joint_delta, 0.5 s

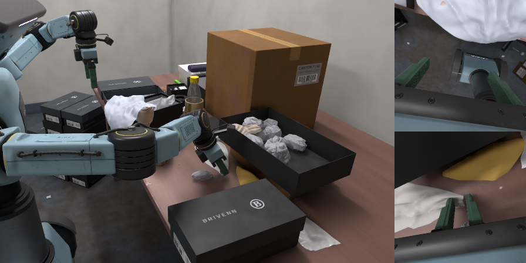R joints 92 29 -104 75 -110 60 61, 646 -192 684, 49 -3 -87, -12 -99 -3, 22. L joints 116 60 -87 122 -65 105 -115, 330 259 884, 0 0 -100, 0 -100 0, 110. Torso joints 21. Camera 186 -937 1268, 39 80 -46, 90 -43 2

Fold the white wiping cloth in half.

R489495498491492489503478 L500500500499500500500500
